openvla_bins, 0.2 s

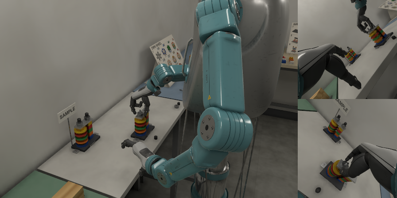R -41 62 1212, 0 90 44, -94 -14 30, 20, tips 14 22 124, 15 71 126, 6 43 71. L -56 223 978, -41 48 78, 49 83 -25, 96, tips 15 12 123, 21 -106 124, 4 -106 125. Base. Camera 710, 0 -90 -44

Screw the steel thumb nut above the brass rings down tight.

128 128 128 128 128 128 53 128 128 128 128 128 128 128 128 129 128 128 128 128 128 128 255 128 128 128 128 128 128 128 128 128 128 128 128
